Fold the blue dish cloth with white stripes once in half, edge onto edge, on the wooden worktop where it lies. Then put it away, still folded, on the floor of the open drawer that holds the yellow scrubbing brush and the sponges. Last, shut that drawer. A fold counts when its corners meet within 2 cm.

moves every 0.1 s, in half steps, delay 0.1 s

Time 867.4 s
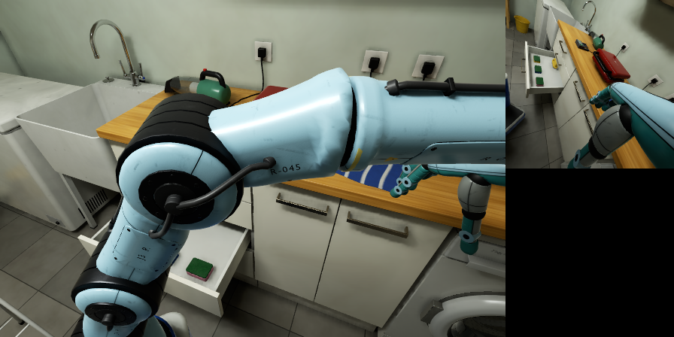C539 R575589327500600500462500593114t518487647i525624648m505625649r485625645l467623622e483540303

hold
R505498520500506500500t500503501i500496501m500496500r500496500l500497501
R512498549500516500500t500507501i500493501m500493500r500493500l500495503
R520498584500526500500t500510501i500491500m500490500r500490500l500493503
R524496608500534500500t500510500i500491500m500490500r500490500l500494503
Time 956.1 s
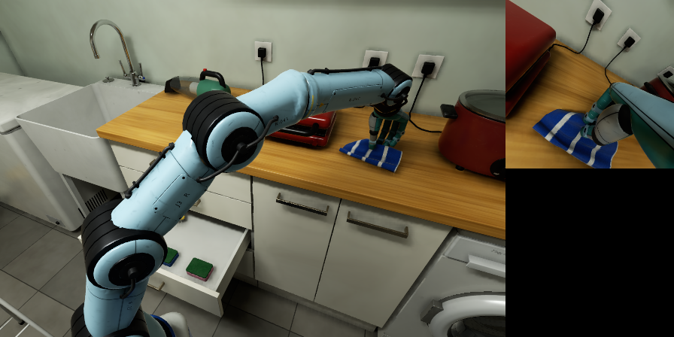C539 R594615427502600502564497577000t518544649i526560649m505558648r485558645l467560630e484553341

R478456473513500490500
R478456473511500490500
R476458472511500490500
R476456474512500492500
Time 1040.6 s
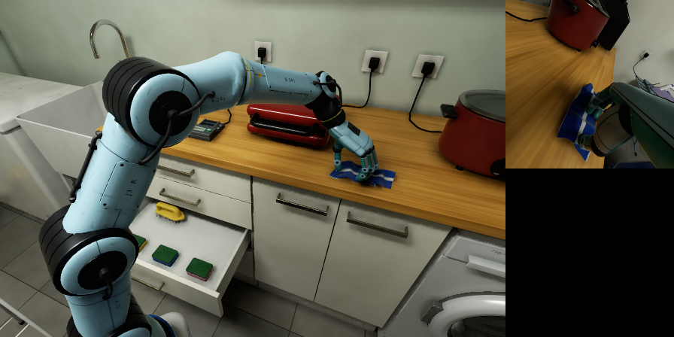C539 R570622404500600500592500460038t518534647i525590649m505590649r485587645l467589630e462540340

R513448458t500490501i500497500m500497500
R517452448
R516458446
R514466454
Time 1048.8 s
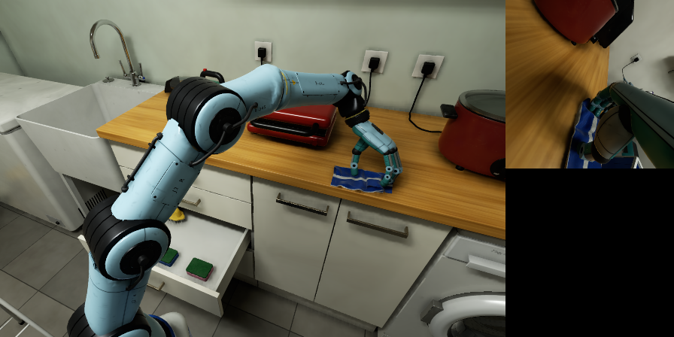C539 R584626400491597478588497453065t514516647i523600649m505597649r485594645l467596630e480553353

R511514532
R510514531i502498500m500499500
R507514523r500499500
Rl500499500
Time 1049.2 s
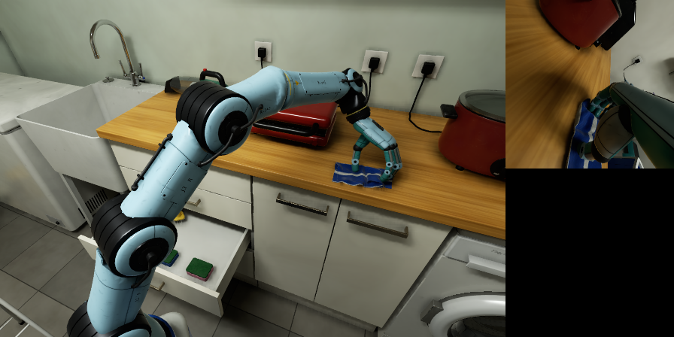C539 R587626405491597478588497453064t513516648i524599649m505596649r485593645l467595630e482556357

Rm500499500r500499500
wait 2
Rr500499500
hold
Rr500501500
R499510503t505496500i501502500m500504500r500506500l500506501
R499508503t505492500i501505500m500509500r500512500l501509501
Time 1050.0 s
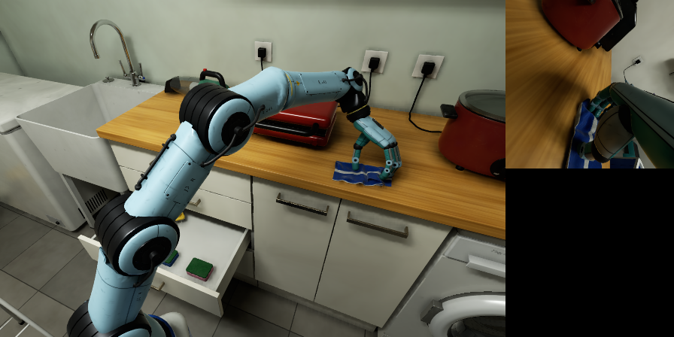C539 R587626406491597478588497453064t513516648i524599649m505595649r485592645l467594630e483556357

Rt504490500i501506500m500509500r500513500l501509500
Rt504490501i501506501m500506500
Rt504491501i501505501l500504499
Rt505493500l500504499
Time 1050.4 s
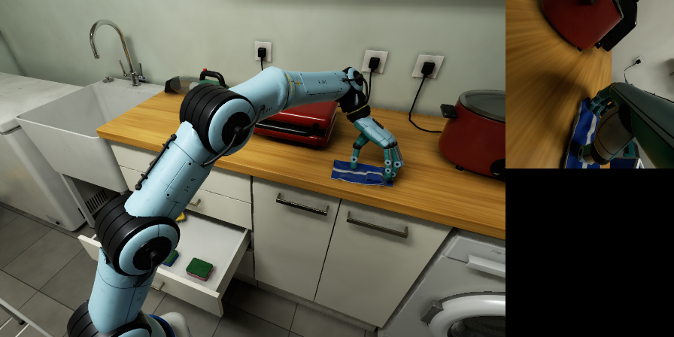C539 R587626406491597478588498453079t515508648i525604649m505605649r485606645l468605630e483557357

Ri501503500
Rr500499500l499500500
Rt502505501i500499500m500498500r500496500l500496501
R500506500t501508501i500497500m500497500r500494500l500495501
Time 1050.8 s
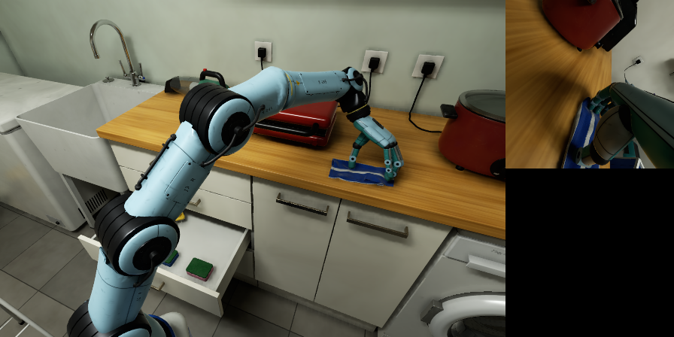C539 R587626406491597478589498454083t517504648i525606650m505605649r485606645l467607630e483556357

R500494500m500498500l500498500
R496478497l499502499
R484460485505498497500m500499500r500499500l499502498
R469446468514496493500i500499500m500498500r500498500l499502498
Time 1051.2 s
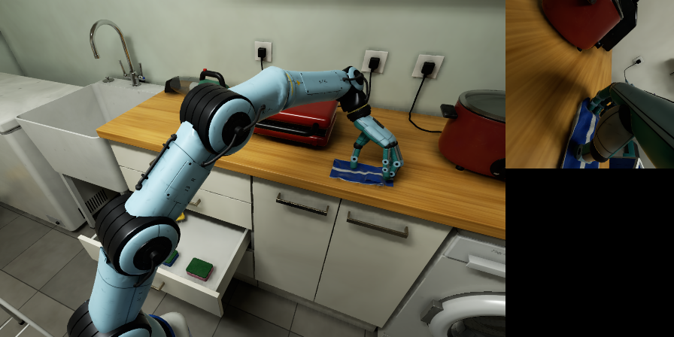C539 R587624406491597478588498453074t518511649i525603650m505603649r485600645l468599632e482555356

R451444448524492491500t500494499i500503500m500503500r500506500l499508498
R441450435528490489500
R451466448523492492500l500505499
hold
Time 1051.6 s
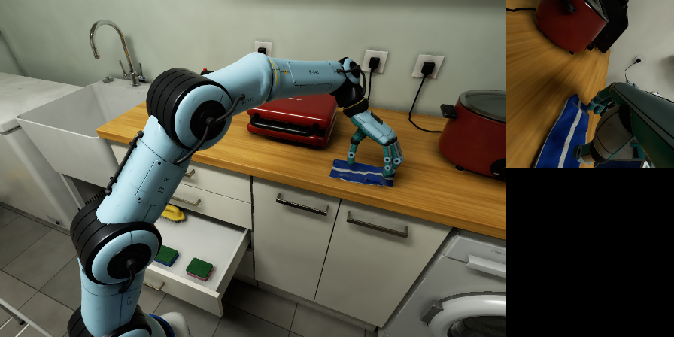C539 R579615398497599491591499458081t518506648i525605650m505605649r485605645l467608630e467542341

R492496493
hold
R500500500t500502500i500501500
R494508510502498499500t500506500i500498500m500496500r500497500l500496501
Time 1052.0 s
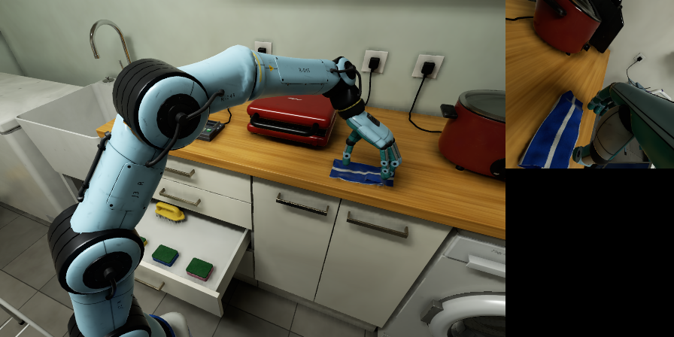C539 R577614396498600494591499458082t518506648i525606650m505606649r485606645l467608629e466541339

R482516524504492498500t500509500i500494500m500493500r500493500l500493501
R471520538508490498500t500510500i500491500m500490500r500490500l500491500
R468524544510488498500t500510500i500490500m500489500r500489500l500491500
R471530538508490498500t500510500i500489500m500489500r500490500l500490500
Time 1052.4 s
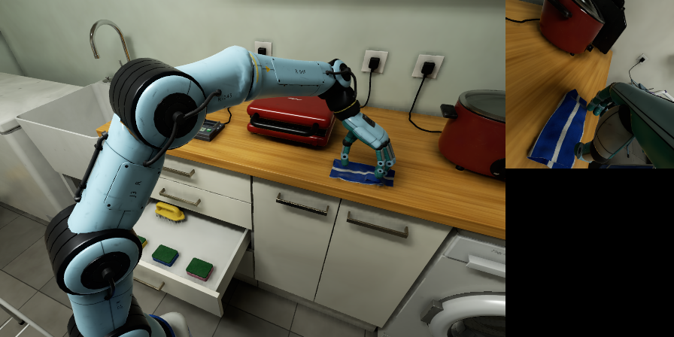C539 R574617400499600497593500462064t518516648i525598650m505597649r485597645l467599630e464540339

R478538528506492499500t500508500i500489500m500495500r500495500l500496500
R488538517504494498500t500502500i500495500m500495500r500495500l500496500
R494536507t500502500i500497500l500497500
R499528503i500497500m500498500
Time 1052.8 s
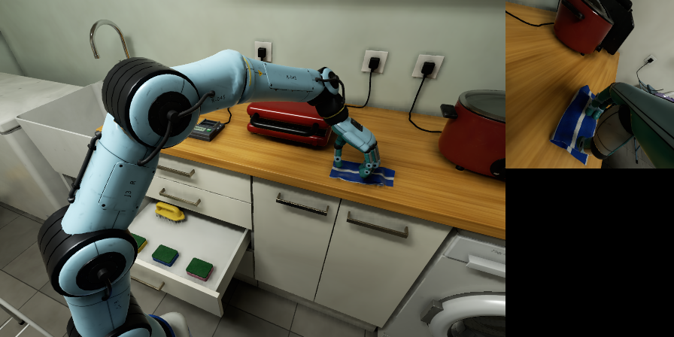C539 R571623405500600500594500467046t518524648i525587650m505588649r485589645l467591630e462541340

Rt500507499i500494499m500498499
R500506500t500499500i500498500m500499500r500499500
Rt500499500i500502500
Rm500501501
